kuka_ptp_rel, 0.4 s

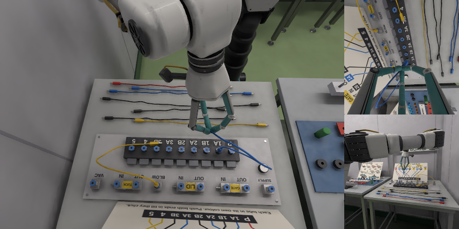R joints 109 63 -94 93 -82 83 78, 595 -287 211, 24 16 -96, -66 75 -4, 0, tips 0 -4 200, 3 3 199, -5 4 200. Torso joints 309. Base. Camera 762 -381 654, -43 0 -90, 3 100 -1

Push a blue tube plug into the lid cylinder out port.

PTP_REL {A1 -3.02, A2 -1.56, A3 -1.04, A4 -4.30, A5 -4.36, A6 -10.45, A7 -6.78}
GRIP(29.4)
